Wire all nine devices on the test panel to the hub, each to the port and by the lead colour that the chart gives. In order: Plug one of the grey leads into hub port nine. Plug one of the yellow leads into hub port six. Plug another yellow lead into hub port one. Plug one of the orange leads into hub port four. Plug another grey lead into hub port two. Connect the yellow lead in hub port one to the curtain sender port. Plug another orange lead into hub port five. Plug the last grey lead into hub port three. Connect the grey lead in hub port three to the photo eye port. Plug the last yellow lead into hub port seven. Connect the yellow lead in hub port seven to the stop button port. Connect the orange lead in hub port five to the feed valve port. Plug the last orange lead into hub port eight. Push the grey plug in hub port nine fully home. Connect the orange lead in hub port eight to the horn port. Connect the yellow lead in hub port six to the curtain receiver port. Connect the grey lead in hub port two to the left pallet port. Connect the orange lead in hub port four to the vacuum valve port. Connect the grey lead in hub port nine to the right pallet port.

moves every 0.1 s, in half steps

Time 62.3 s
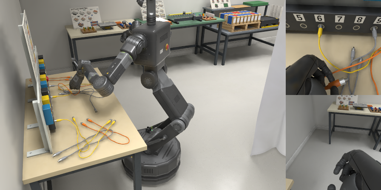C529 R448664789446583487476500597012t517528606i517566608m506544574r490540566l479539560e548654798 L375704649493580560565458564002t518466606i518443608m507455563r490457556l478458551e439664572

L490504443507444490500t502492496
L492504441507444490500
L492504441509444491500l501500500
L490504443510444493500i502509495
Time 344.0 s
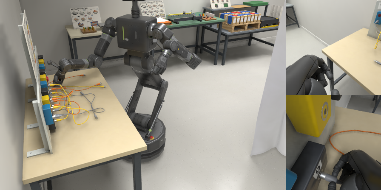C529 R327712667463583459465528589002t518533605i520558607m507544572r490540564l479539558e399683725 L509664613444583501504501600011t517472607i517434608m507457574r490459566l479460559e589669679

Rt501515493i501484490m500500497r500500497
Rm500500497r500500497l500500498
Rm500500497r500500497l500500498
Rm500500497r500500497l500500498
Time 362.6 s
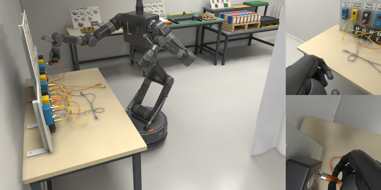C529 R315681702479570431476564573002t518533607i518557608m507545562r490543556l478542551e385652769 L489664647445583513525501597011t517472607i517434608m507457574r490459566l479460559e581669693

R492498499500504503500
R492498499498504501500t501509496i502491495
R492498499498506501500t501511495i502489494
R492498499498506501500t501512494i502488493
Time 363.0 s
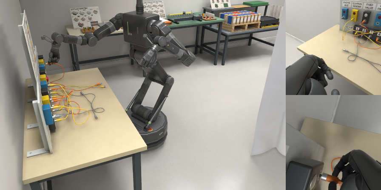C529 R314681702476569432478564573002t517534606i518557608m507545562r490543556l478542551e385651768 L490664647445583513525501597011t517472607i517434608m507457574r490459566l479460559e581669693

R490498497500506503500t502514493i503487492
R489496498500504503500t503515492i503485491
R489496495497504502500t504517491i504484490
R489496495497504502500
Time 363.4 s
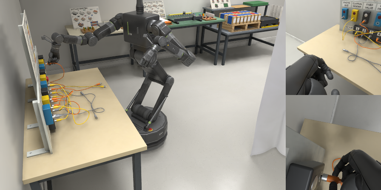C529 R313681702473569433480564574002t516534606i519557607m507545562r490543556l478542551e386650768 L490664647445583513525501597011t517472607i517434608m507457574r490459566l479460559e581669693

R488498497
R488496497
R488496497
hold
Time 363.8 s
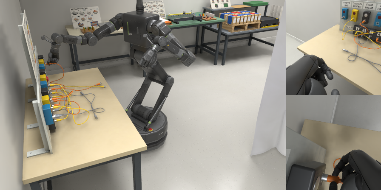C529 R312681701471568433480565574001t516534606i518557607m507545562r490543556l478542551e385650767 L490664647445583513525501597011t517472607i517434608m507457574r490459566l479460559e581669693

R490496497
hold
hold
hold
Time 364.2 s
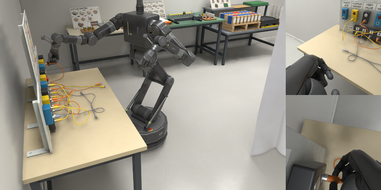C529 R312681701471568433480564574001t515534606i518557607m507545562r490543556l478542551e385649767 L490664647445582513525501597011t517472607i517434608m507457574r490459566l479460559e581669693

R496498501
R500498503
R502500503
R505500504t503513493i503488493
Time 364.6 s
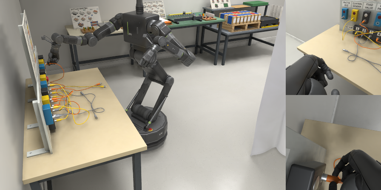C529 R312681701471568433480565574002t517534606i518557607m507545562r490543556l478542551e386651768 L489664647445583513525501597011t517472607i517434608m507457574r490459566l479460559e581669693

Rt501505498i501496498
R501498502t499500500i500501500
Rt499499500i500501500
R501494502t500498499i500501499
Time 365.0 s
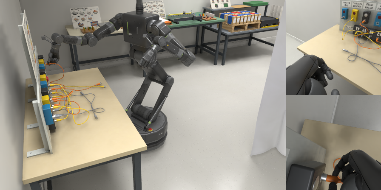C529 R312681701471568433480565574004t516533607i518559608m507545562r490543556l478542551e386651768 L489664647445583513525501597011t517472607i517434608m507457574r490459566l479460559e581669693

R512474506t500497500i500501500
R529454509500498500500t500494501i499506500m500500502r500499501l500499501
R564450503501490502500t500496500i499506499m500499506r500499502
R595460490504480502500t501498499i500505498m500498507r500498506l501498505e515542514
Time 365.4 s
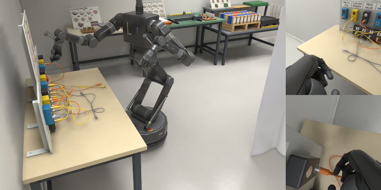C529 R319674702473568432478564573012t516528607i518565608m507544565r490542557l478541552e387655769 L489664647445583513525501597011t517472607i517434608m507457574r490459566l479460559e581669693

R606488475508464504500t501500499i500502500m500499507r500499504l501499504e511540522
R596512465510448507500i500500501m499500506r500497504l501498504e506532522
R583526472511438509500r500498503l500500504
R576526482510436510500i500499500r500499503
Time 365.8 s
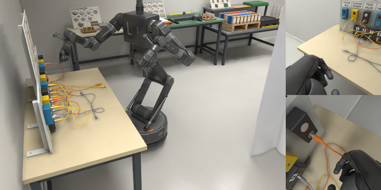C529 R342676696495572431447556563012t517528606i517567608m506543573r490539563l479539558e389662774 L490664647445583513525501597011t517472607i517434608m507457574r490459566l479460559e581669694

R571524493507436510500l500500503
R570522498507438510500r500500502
R572520504507436512500r500501502
R574520506504438512500e500526547
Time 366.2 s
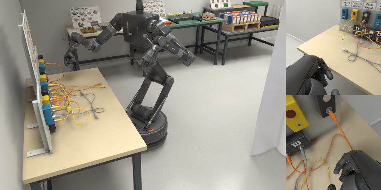C529 R358681695518577438420548535012t517528606i518566608m506543574r490540566l479539560e390669781 L490664647445583513525501597011t517472607i517434608m507457574r490459566l479460559e581669693

R571520510502436513500
R570520511499438513500
R571518513499438513500
R571516513497438512500
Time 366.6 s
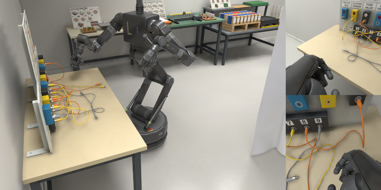C529 R374685698536580451408539496012t517528606i518566608m506543574r490540566l479539560e390674791 L489664647445583513525501597011t517472607i517434608m507457574r490459566l479460559e581669694

R569514514495438514500
R571514515494438512500
R572514514494438512500
R572514514493438510500
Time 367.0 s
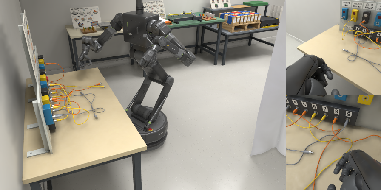C529 R389688701547582466416529455012t517528606i518566608m506543574r490540566l479539560e391677799 L490664647445583513525501597011t517472607i517434608m507457574r490459566l479460559e581669694

R575512515490436510500
R575510515489436508500
R578508515489438508500
R585510518489440505500
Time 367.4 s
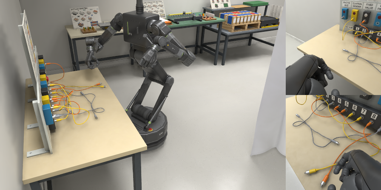C529 R406691705553583483443520420012t517528606i518566608m506543574r490540566l479539560e391679805 L490664647445583513525501597011t517472607i517434608m507457574r490459566l479460559e581669694

R599510520490444503500
R605508522490454503500
R595506522494470502500
R573504519497486500500
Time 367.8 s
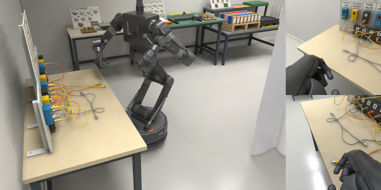C529 R426692710554584494467514406012t517528606i518566608m506543574r490540566l479539560e394681807 L490664647445583513525501597011t517472607i517434608m507457574r490459566l479460559e581669694

R538500512
hold
hold
R497500500
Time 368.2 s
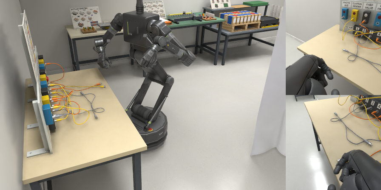C529 R429692711555583494468514406012t517528606i518566608m506543574r490540566l479539560e395683807 L490664647445583513525501597011t517472607i517434608m507457574r490459566l479460559e581669694

B500501499
B504506491
B511515477
B520526460
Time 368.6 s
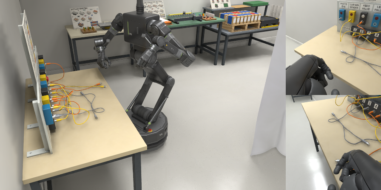C529 R428692710555583491464513408012t517528606i518566608m506543574r490540566l479539560e397683807 L485663644446583515529502596011t517472607i517434608m507457574r490459566l479460559e580669688

B527535446
B533542436
B536545430
B537546428
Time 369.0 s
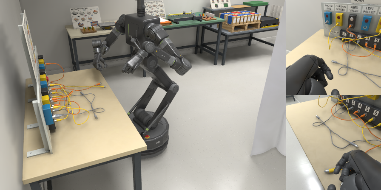C529 R419692699552583482448514416012t517528606i518566608m506543574r490540566l479539560e406683802 L463664623449582525546501589011t517472607i517434608m507457574r490459566l479460559e565669653

B535544431
B531540438
B525531451
B518523464
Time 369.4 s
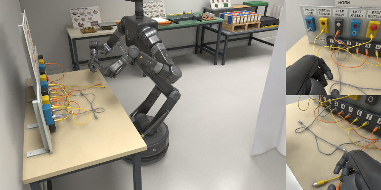C529 R409693693548583473435514426012t517528606i518566608m506543574r490540566l479539560e414683796 L440664610455582534560501580011t517472607i517434608m507457574r490459566l479460559e544669621

B509512482
hold
R505496506
hold
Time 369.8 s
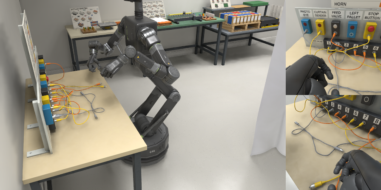C529 R408692694548583472433514427012t517528606i518566608m506543574r490540566l479539560e415683795 L437664611455583534562501579011t517472607i517434608m507457574r490459566l479460559e540669616

hold
hold
hold
hold
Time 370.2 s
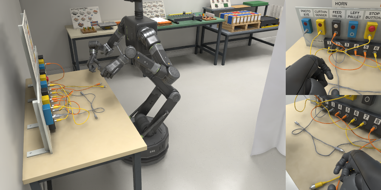C529 R408692692548583472433514427012t517528606i518566608m506543574r490540566l479539560e415683795 L437664610455582534562501579011t517472607i517434608m507457574r490459566l479460559e540669616

hold
R499514491498494501500
R499532478497484502500
R499540471494470502500
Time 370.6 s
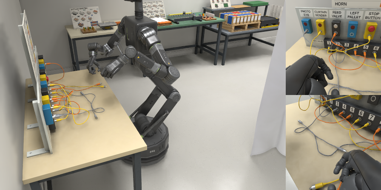C529 R408697690549583475439513422012t517528606i518566608m506543574r490540566l479539560e415683793 L437664610455583534562501579011t517472607i517434608m507457574r490459566l479460559e540669616

R496538471491458504500
R497538475488450504500
R500542480488448504500
R504546485487450502500
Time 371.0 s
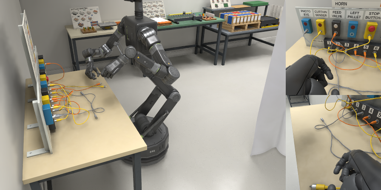C529 R408705685554583487470505405012t517528606i518566608m506543574r490540566l479539560e413682788 L437664610455583534562501579011t517472607i517434608m507457574r490459566l479460559e540669616

R508548487488454501500
R510542493491470501500
R508536497496486501500
R504522502498496501500
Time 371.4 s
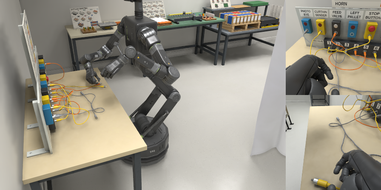C529 R410714684556583493488500401012t517528606i518566608m506543574r490540566l479539560e413683783 L437664610455583534562501579011t517472607i517434608m507457574r490459566l479460559e540669616

hold
hold
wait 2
R498500501
R499500498
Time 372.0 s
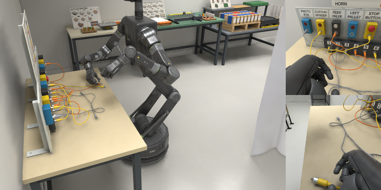C529 R410714684555583493488500401012t517528606i518566608m506543574r490540566l479539560e413684783 L437664610455583534562501579011t517472607i517434608m507457574r490459566l479460559e540669616

hold
hold
hold
R511506502
R522516499
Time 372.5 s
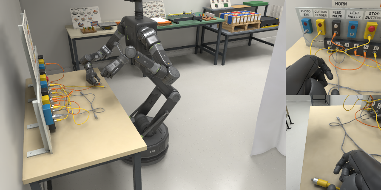C529 R410714683555583493488500401012t517528606i518566608m506543574r490540566l479539560e414684783 L437664610455583534562501579011t517472607i517434608m507457574r490459566l479460559e540669616

R526524498502500499500
R523526498
R517526500
R508526501
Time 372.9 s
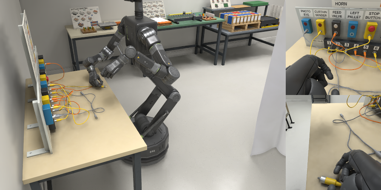C529 R416720683556583494488500401012t517528606i518566608m506543574r490540566l479539560e417686783 L437664610455583534562501579011t517472607i517434608m507457574r490459566l479460559e540669616

R502520503
R500512503
hold
R498502501
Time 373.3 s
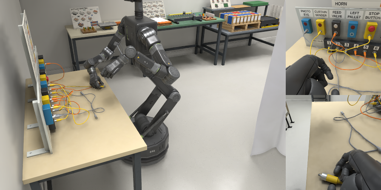C529 R416723683556583494488500401012t517528606i518566608m506543574r490540566l479539560e418687783 L437664610455583534562501579011t517472607i517434608m507457574r490459566l479460559e540669616

Rt500502500i500497500
Rt500505500i500495500
hold
Ri501495500
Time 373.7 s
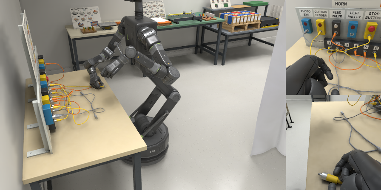C529 R416723683556583494488500401007t517531606i518563608m506543574r490540566l479539560e418687783 L437664610455583534562501579011t517472607i517434608m507457574r490459566l479460559e540669616

Ri501495500
Rt501501500i501495500
Rt501498500i500499499
Rt501506497i501493496m500500499r500500499l500501498
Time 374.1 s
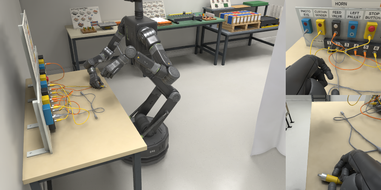C529 R416723683556583494488500401004t518532606i519559608m506543574r490540566l479539560e418687783 L437664610455583534562501579011t517472607i517434608m507457574r490459566l479460559e540669616

Rt501513494i502487493m501500497r500500497l501500497
Rt502517492i503484491l501500497
Rt502515493i503486493m500500497r500500497l501501497
Rt501512494i502489494m500500497r500500497l501500497
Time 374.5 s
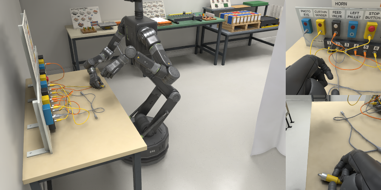C529 R416723683556583494488500401001t518534606i519557607m507543570r490540563l479539556e418687783 L437664610455583534562501579011t517472607i517434608m507457574r490459566l479460559e540669616

R498490501m500500497r500500497l500500498
R500468503i502488494m500500497r500500497l500500498
R493440500503506500500t501511495i502489495m500500497r500500497l500500498
R480416497506520501500t501508496i502492496m500500497l500501498
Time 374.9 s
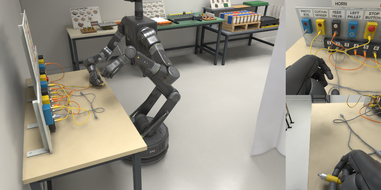C529 R416717683555583494487501401001t517534606i518557608m507543566r491540559l479540554e416686783 L437664610455583534562501579011t517472607i517434608m507457574r490459566l479460559e540669616

R467414492509536499500t501509496i502491495m500500497r500501498l500501498
R451434491510548497500t501511495i502489494m500501498
R443454490515554497500t502512494i502488493l500501499
R444468491514556495500t502514492i503486492m500501499r499501499
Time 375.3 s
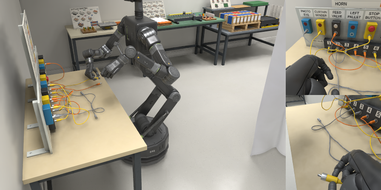C529 R407703681552583483457509410002t517534606i519557608m507544563r491541557l479541552e412682784 L437664610455583534562501579011t517472607i517434608m507457574r490459566l479460559e540669616

R449474491514556495500t502516491i503485491m500501499l500501499
R448480493512556493500t502515492r499501499
R446480494513556491500r500502499
R445482496513556491500t502517490i503484490
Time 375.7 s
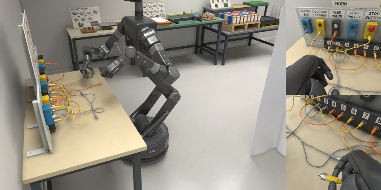C529 R396699678548583471426520436002t517534606i518557608m507545562r490542556l478542551e411682780 L437664610455583534562501579011t517472607i517434608m507457574r490459566l479460559e540669616

R445484496510556490500
R448486496509554489500
R448484496509556489500t502516491i502485491
R448482496509556489500t502513493i501488493
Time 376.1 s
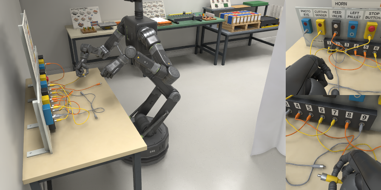C529 R384696676540582459409530471002t517534606i520557608m507545562r490543556l478542551e410681773 L437664610455583534562501579011t517472607i517434608m507457574r490459566l479460559e540669616

R448484496508556487500t502511494i501489494e479476468
R447486499505556486500e466462480
R446484500502556486500e464460482
R446486500501556484500t503513493i502488493e469464478
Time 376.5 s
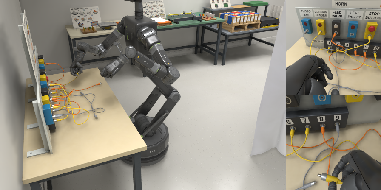C529 R373693675529580448409539509002t517534606i518557608m507545562r490543556l478542551e405675768 L437664610455583534562501579011t517472607i517434608m507457574r490459566l479460559e540669616

R446484500499556486500t502509495i502491495e474466474
R448484503499556486500t502508496i502492496e475464476
R449484505498556487500e474460482
R449484508497556485500i501492496e475458483
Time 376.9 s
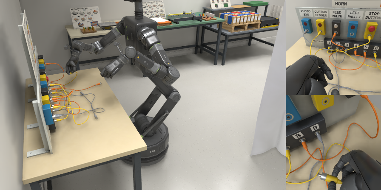C529 R361690675515578439424549544002t518534606i519557608m507545562r490543556l478542551e399667763 L437664610455583534562501579011t517472607i517434608m507457574r490459566l479460559e540669616

R450482509495556486500t501508496e480462483
R451482514493556488500e481464484
R446482517492556489500t501510495i502490495e487470485
R441480521490556490500t501509495i502491495e491476481
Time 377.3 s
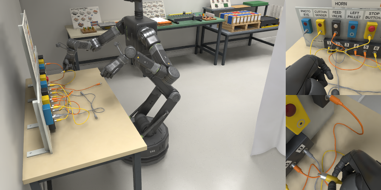C529 R350686677496574433452557566002t518534606i519557608m507545562r490543556l478542551e396660760 L437664610455583534562501579011t517472607i517434608m507457574r490459566l479460559e540669616

R429476522490552490500t501508496i501492496
R413476524492542493500t501510495i501490494
R413478519495528496500t501509496i501491495
R429486507496516498500t501511495i502489494
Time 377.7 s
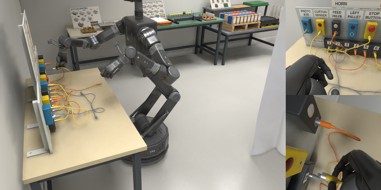C529 R333682680480571433477563574002t518534606i518557608m507545562r490543556l478542551e394653754 L437664610455583534562501579011t517472607i517434608m507457574r490459566l479460559e540669616

R457492499t501512494i502488493
R483496497t502514492i503487492 L501498502
Rt502513493
Rt501509496i502491496
